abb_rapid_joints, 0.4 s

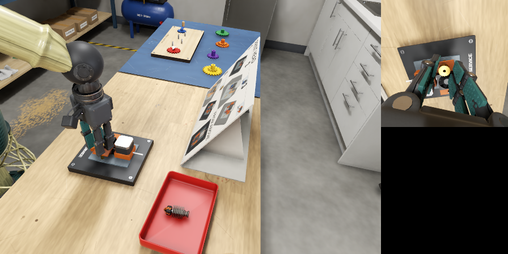R joints 150 1 39 103 157 56 151, 644 93 87, 0 1 -100, -97 23 0, 28. Torso joints 422. Camera 1025 -255 573, -26 71 -65, 91 41 8
MoveAbsJ [150.2,1.1,38.9,102.6,157.2,55.9,151.0], vmax, fine, tool0;
g_MoveTo 28.3;
Set_torso [422.0];

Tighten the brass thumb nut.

MoveAbsJ [144.1,7.8,47.1,102.5,145.3,60.6,120.9], vmax, fine, tool0;
